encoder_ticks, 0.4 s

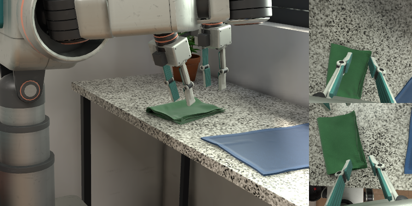R joints 102 42 -102 138 -140 95 -121, 442 -153 78, 37 8 -93, 21 -98 0, 49. L joints 89 -9 -81 59 113 -116 118, 607 -85 89, 14 3 -99, 23 -97 0, 47. Torso joints 275. Camera -355 -1319 443, 50 82 -26, 86 -51 3
3210,2520,888,3618,457,3127,670,49,3063,1951,1123,2724,3338,726,3396,47,275

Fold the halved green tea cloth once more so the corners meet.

3281,2599,942,3639,561,3154,583,73,3121,2136,1118,2964,3462,666,3488,74,274
